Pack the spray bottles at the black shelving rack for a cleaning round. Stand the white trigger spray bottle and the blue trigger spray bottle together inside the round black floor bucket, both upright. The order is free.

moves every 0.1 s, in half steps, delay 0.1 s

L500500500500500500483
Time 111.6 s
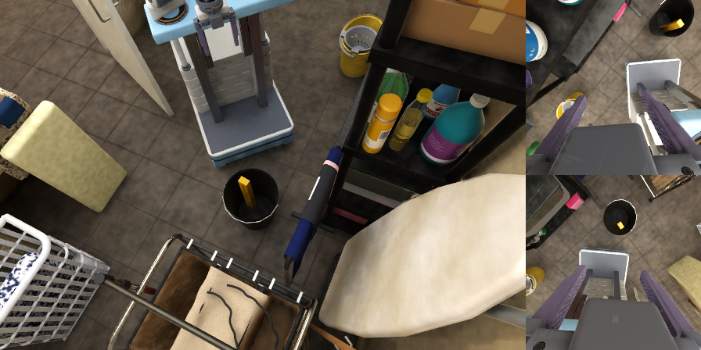C566 R454689439500600500406500466080e410603494 L553698514500600500406500466080e491602536

R491500494500502500500 L502500488498496500500
R476500486500506500500 L505500470492492497478
R454500471500510500500 L512502443487484494500
R432500457500516500500 L517504416481478491500
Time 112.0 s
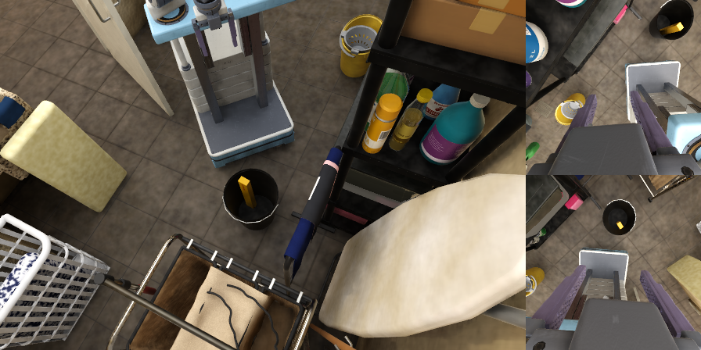C566 R451689438500600500405500468080e409603494 L553698511501600497407500462049e491602536

R412500448500520500500 L523504392476472488500
R397500441500524500500 L529504373472466485500
R386500443500526500500 L531502363469464482500
R379500448500526502500 L533502360469462480503
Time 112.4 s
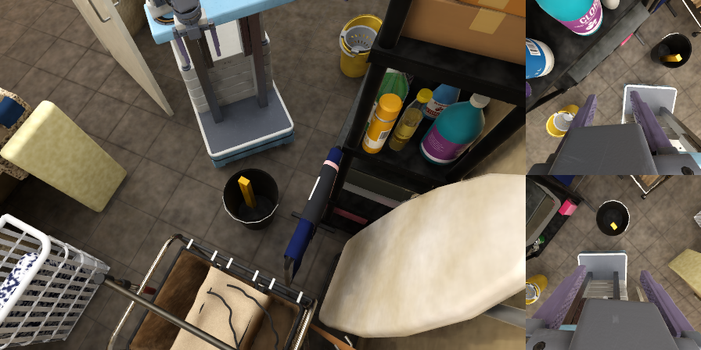C566 R436689429501600500402501479080e406603492 L558699493510598485415501447049e494602534

R374500455500526502500 L534502358469462478500
R371500462500526502500 L538502358470462476500
R369500470500526502500 L539502363472464477496
R368500478500526502500 L540500369474466477500
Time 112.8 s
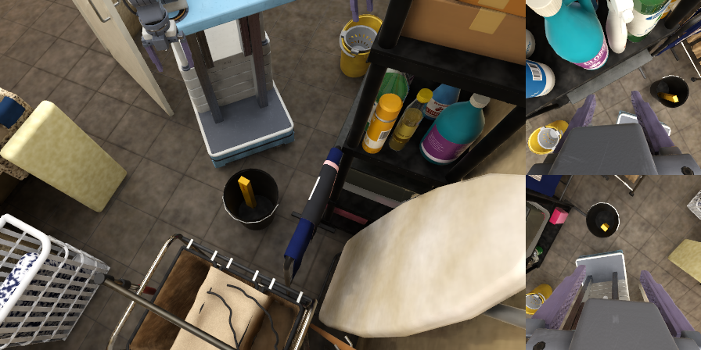C566 R416689422501600500400501494080e403603491 L563700471526593474428501431050e498603528

R372500487500526502500 L537500387477470480500
R377500494500524502500 L531500406481476482500
R394498499500522502500 L522500435486484487500
R414498501500518502500
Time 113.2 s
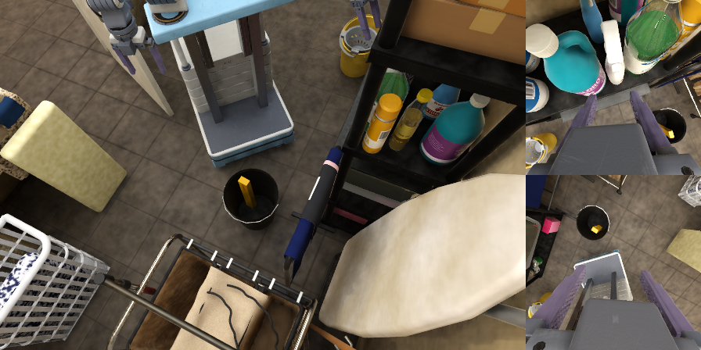C566 R397689421500600500400500507080e399603491 L569700455539587470439500421048e502605521

R443500502 L505498485497496495500
R467500502 L503498496
R486500501500502500500
hold
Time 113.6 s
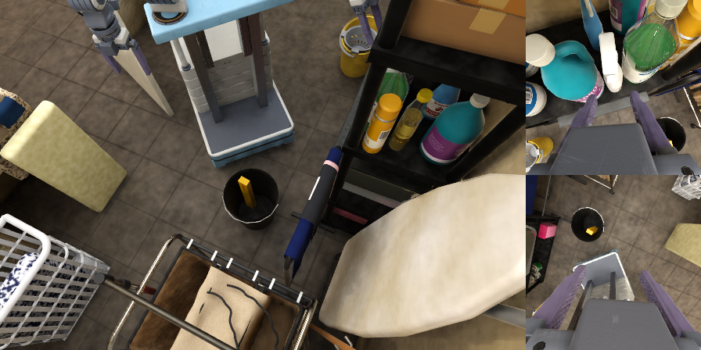C566 R389689421500600500401500512080e398603491 L569700453541586469440500420048e502606519

L500500500
hold
L502500498
L512504490500498500500
L524508482500494500503
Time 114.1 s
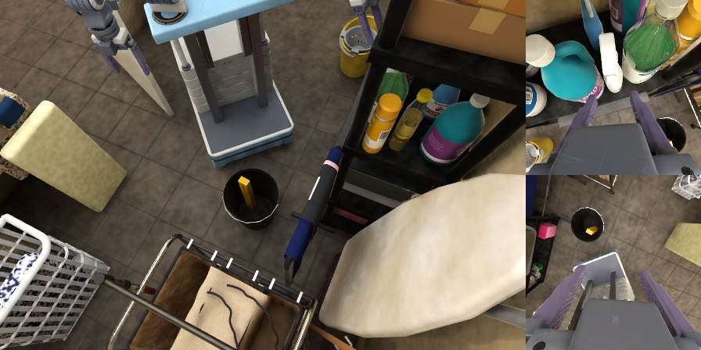C566 R389689421500600500401500512080e398603491 L570700453542586469440500420048e503606519

L536512470500492500500
L543516465500492500494
L545518463500494500500
L544518469
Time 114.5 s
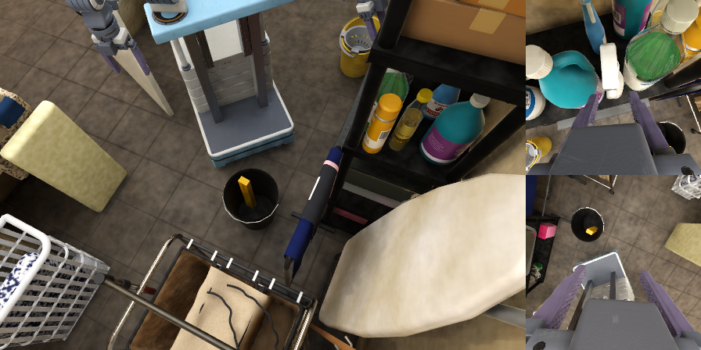C566 R389689421500600500401500512080e398603491 L576702448543586471444500417045e508608513

L537516476
L528512483
L516508489
hold
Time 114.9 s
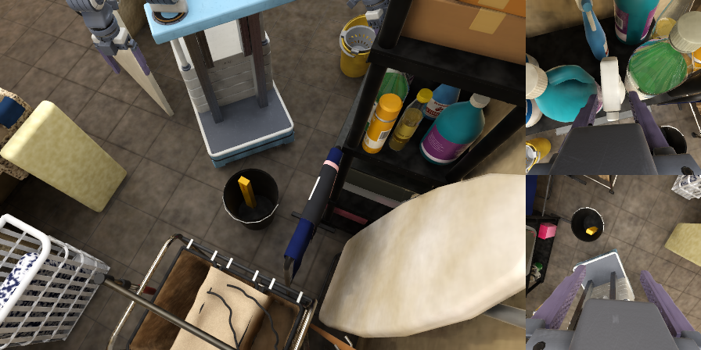C566 R389689421500600500401500512080e398603491 L581704445543586472444500417045e512611509

hold
L500500500500500500460
L500500500500500500460
L500500500500500500460
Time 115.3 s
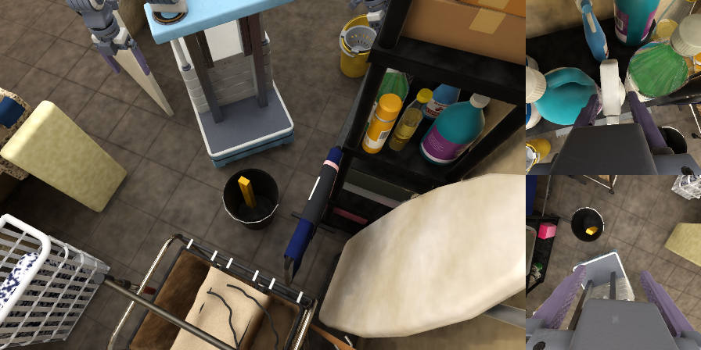C566 R389689421500600500401500512080e398603491 L581704444543586471444500417023e512611509

L500500500500500500477
L500498500
L498494502
L493490503
L491486504
L491482503
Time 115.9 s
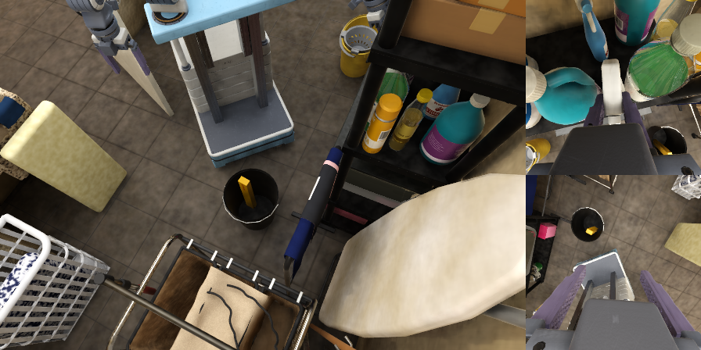C566 R389689421500600500401500512080e398603490 L581704445542586472444500417024e512611509

hold
R500500500
hold
L500490502
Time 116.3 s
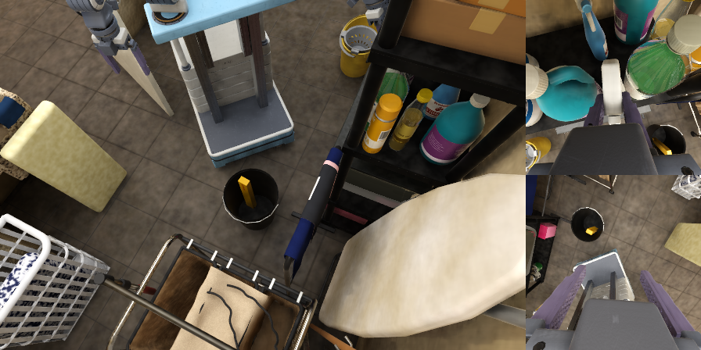C566 R389689421500600500401500512080e398603490 L580703445542586472444500417024e511611510

L500492502498500498500
L500492502
hold
hold
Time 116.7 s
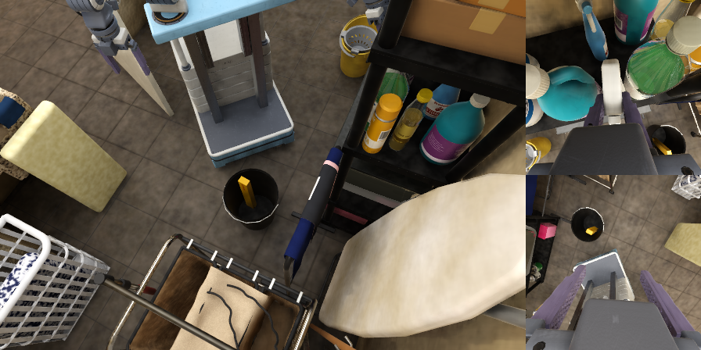C566 R389689421500600500401500512080e398603490 L580702445542586472444500417024e511610510

L495494503
L489490506498502498500
L479488513498504498500
L470482519498506498500
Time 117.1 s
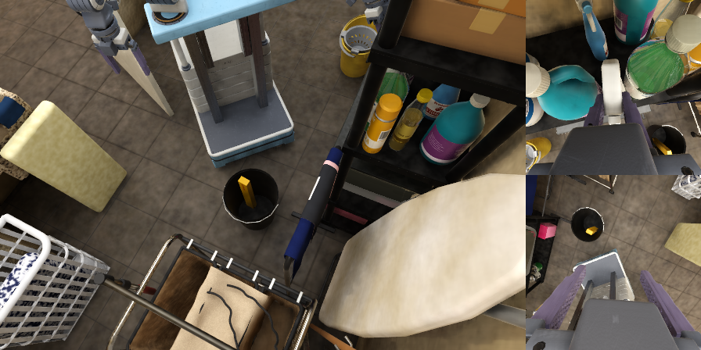C566 R389689421500600500401500512080e398603490 L579702446543586471444500417024e510610512

L461480525500508500500
L454476530500512500500
L442474530498516500500
L430472530498520498500
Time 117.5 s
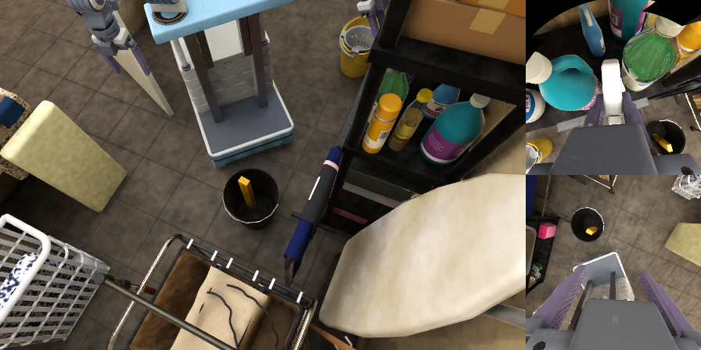C566 R389689421500600500401500512080e398603490 L572699450540586469439500421024e504607517

L416472524498528498500
L404476515500536498500
L396486504500542498500
L392496491500548498500
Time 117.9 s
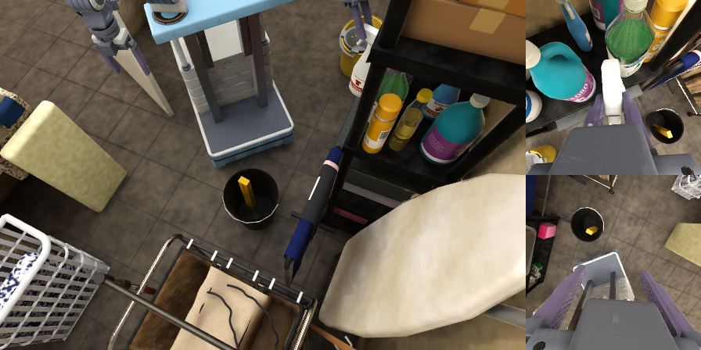C566 R389689421500600500401500512080e398603490 L558696453534586462426500433024e496603526

L394508479500550498500
L398518469500552498500
L403528464498552498500
L404532460500552498500
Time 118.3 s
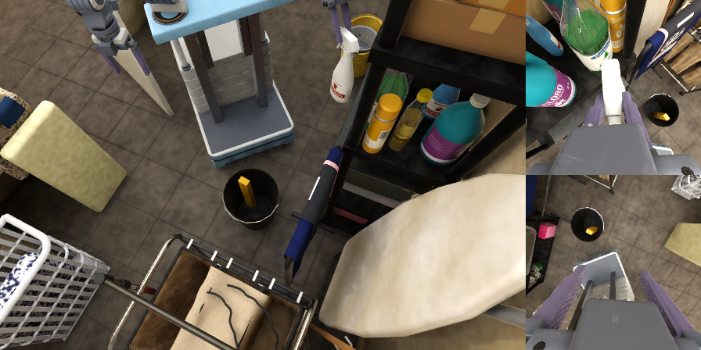C566 R389689421500600500401500512080e398603490 L543697449525586455412500452024e493603529

L405536461500552500500
L405538461500554500500
L408538459500554500500
L407540461500554498500
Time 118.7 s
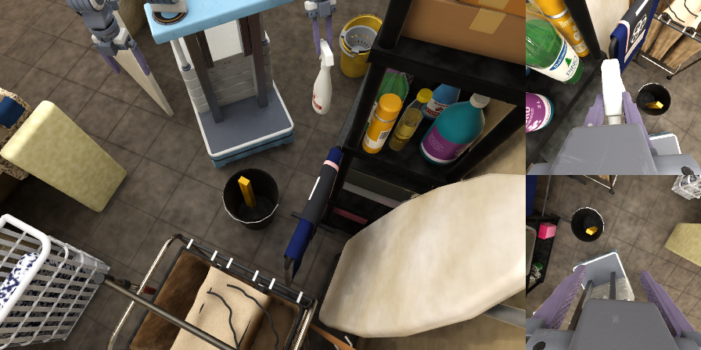C566 R389689421500600500401500512080e398603490 L528703443510585449402500479024e493603526

L407540461500552498500
L405540461500552498500
L405540461500552500500
L405540463500554500500
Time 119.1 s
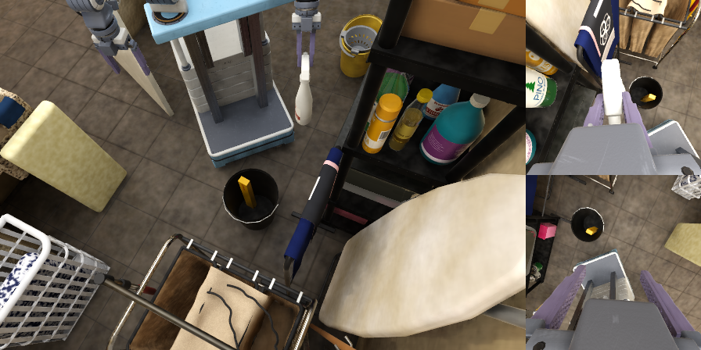C566 R389689421500600500401500512080e398603490 L514710436497586448400501507024e495604519

L405540463500554500500
L405540463500554500500
L407540463500554500500
L405540463502554502500
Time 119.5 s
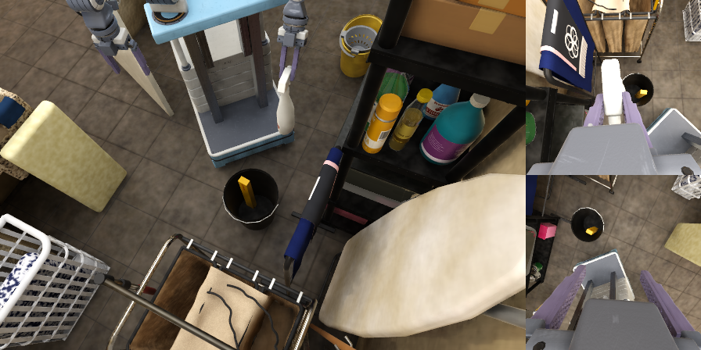C566 R389689421500600500401500512080e398603490 L497717430481586452408501539024e495608507

L411536466500552500500
L414534468500548500500
L426530472500542500500
L441524477500534502500
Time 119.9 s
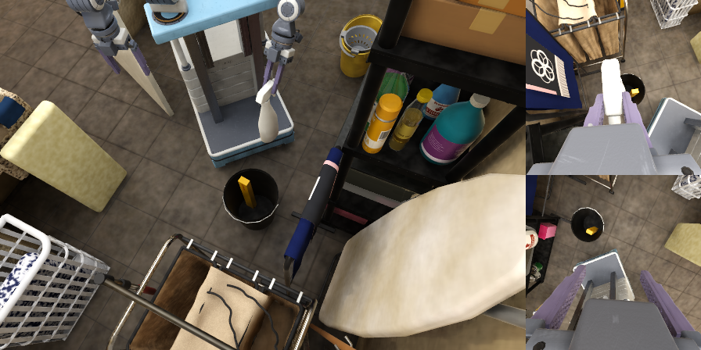C566 R389689421500600500401500512080e398603490 L483724424469586460422501562024e494613497

L460514485500522502500
L479506492498512502500
hold
hold
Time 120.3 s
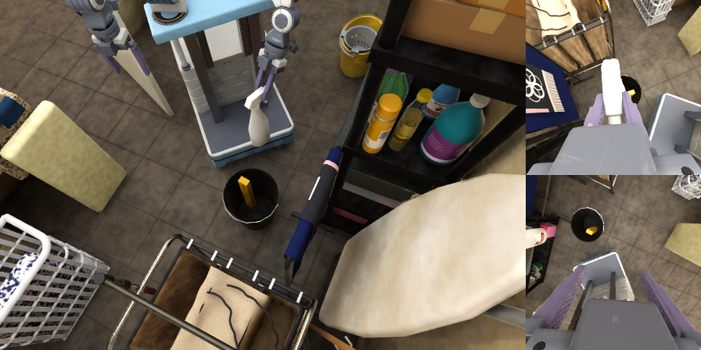C566 R389689421500600500401500512080e398603490 L478726422465586463428501570024e494615493

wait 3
R500502500 L500498500
R500510500e500510500 L500504500e502510502
R500518500e500520502 L500514500500500502500e502518502
R500528500e500530502 L500524500e502528502
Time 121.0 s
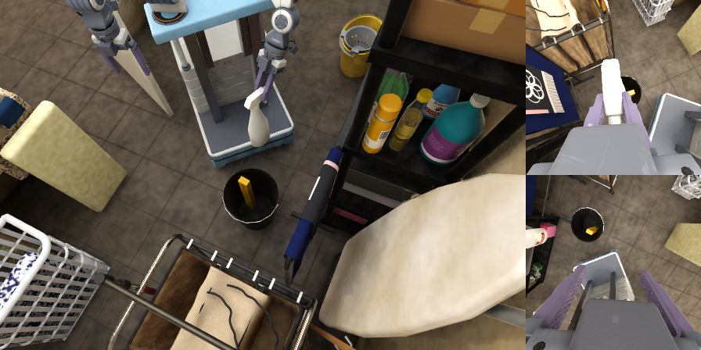C566 R389690421500600500401500512080e398604490 L478726422465586463429501570024e494616493

R500534500e500538502 L500532500e502536502
R500542502e500544502 L500540500498500502500e502544502
R500552500e500552500 L500548500e500550502
R500560500e500556500 L500556500e500556500
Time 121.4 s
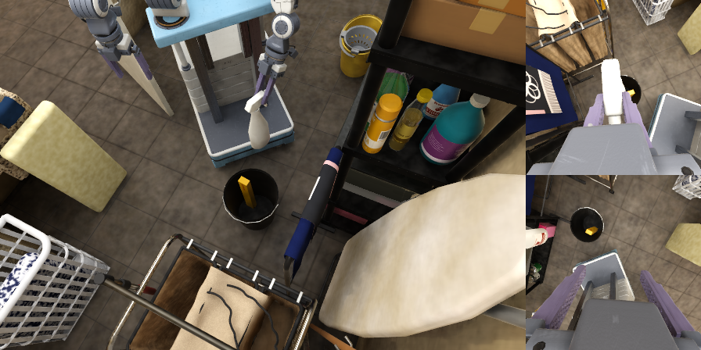C566 R389696421500600500401500512080e398611490 L478733422464586463429500570024e494623493

R500568500e500558498 L500564502e501560496
R500568500e500558498 L500564502e501560496
R500564502e500558498 L500562502e501560496
R500558502e500556500 L500556502e500558500
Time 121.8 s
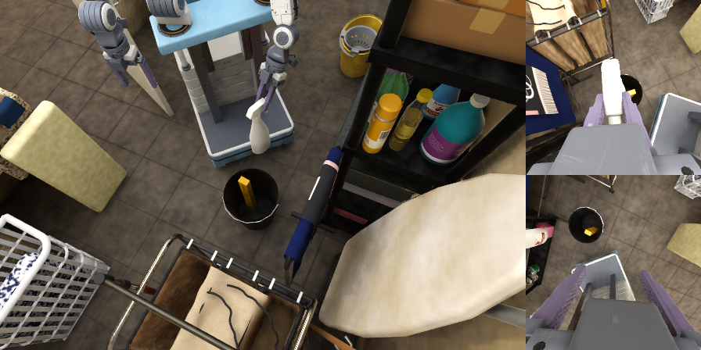C566 R389705421500600500401500512080e398618490 L478742422464586463429500570024e494630492

R500556502e500556502 L500552500e500556502
R500556500e500556502 L500552500e500556502
R500558500e500556500 L500552500e500556502
R500556500e500556500 L500550500e502554502
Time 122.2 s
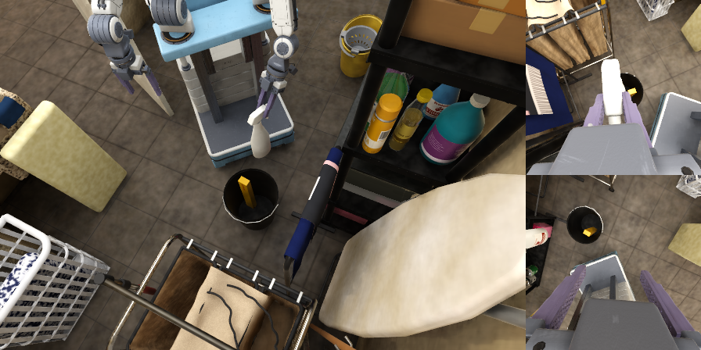C566 R389715421500600500401500512080e398629490 L478752422464586463429500570024e494642492

R500554500e500556502 L502550500e501554504
R500554500e500556502 L502552500e501556504
R500558500e500558502 L502554500e500556502
R500558500e500558502 L500554500e500556502
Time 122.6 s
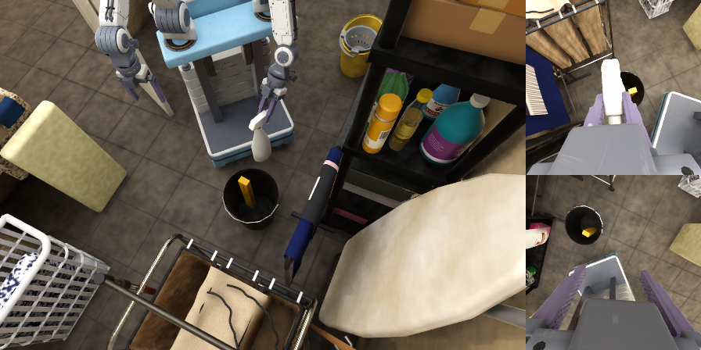C566 R389724421500600500401500512080e398638490 L478761422464586463429500570024e494651492

R500556502e500558502 L500552502e500556502
R500558502e500558500 L500554500e500556502
R500556502e500558502 L500554500e500556502
R500556500e500558500 L500554500e500556502
